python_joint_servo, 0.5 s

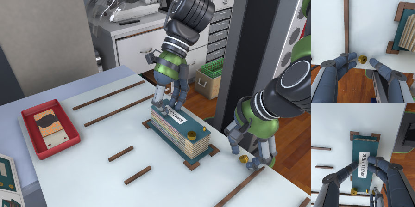R joints -46 15 59 -33 -44 -126, 462 117 98, 0 0 -100, -98 -18 0, 20, tips 0 -19 146, 12 18 147, -12 17 146. L joints 26 1 65 34 -86 55, 389 308 33, 0 2 -100, 1 -100 -2, 29, tips 0 24 145, 12 -23 147, -12 -23 147. Torso joints 815. Base. Camera 749 465 446, -46 -66 -60, -81 59 -3
right.servo_j([-0.808, 0.253, 1.035, -0.574, -0.773, -2.203])
right.gripper.move(0.020)
right.move_thumb(0.000, -0.019, 0.146)
right.move_index(0.012, 0.018, 0.147)
right.move_middle(-0.012, 0.017, 0.146)
left.servo_j([0.461, 0.021, 1.130, 0.601, -1.503, 0.962])
left.gripper.move(0.029)
left.move_thumb(0.000, 0.024, 0.145)
left.move_index(0.012, -0.023, 0.147)
left.move_middle(-0.012, -0.023, 0.147)
torso.move(0.815)
base.move(0.000, 0.000, 0.000)

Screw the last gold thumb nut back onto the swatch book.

right.move_index(0.012, 0.018, 0.146)
right.move_middle(-0.012, 0.017, 0.147)
left.servo_j([0.461, 0.016, 1.145, 0.601, -1.510, 0.969])
left.gripper.move(0.030)
